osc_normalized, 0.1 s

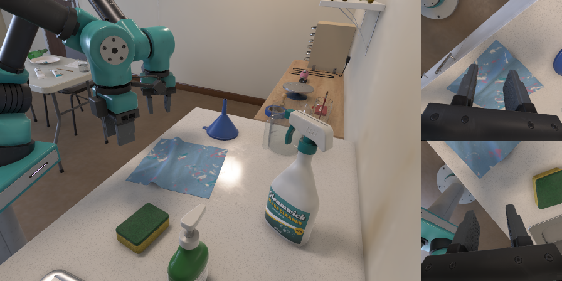R 557 -36 1069, 0 0 -100, 81 -58 0, 42. L 566 204 1033, 0 0 -100, 88 48 0, 40. Camera 826 -530 1373, -11 86 -51, 99 16 5

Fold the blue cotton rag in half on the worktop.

[-0.013, 0.039, -0.080, 0.011, 0.007, 0.094, 0.22, -0.001, 0.003, -0.047, 0.001, 0.002, -0.118, 0.27]
